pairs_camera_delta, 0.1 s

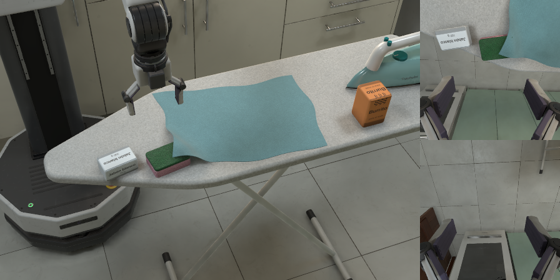R -588 100 1171, 0 69 73, 94 -24 22, 96. L -119 -74 1225, 0 69 73, 94 -24 22, 96. Camera 1917, 0 -69 -73

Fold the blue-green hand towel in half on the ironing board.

R: position x=+0 y=+0 z=+0 | L: position x=+0 y=+0 z=+0
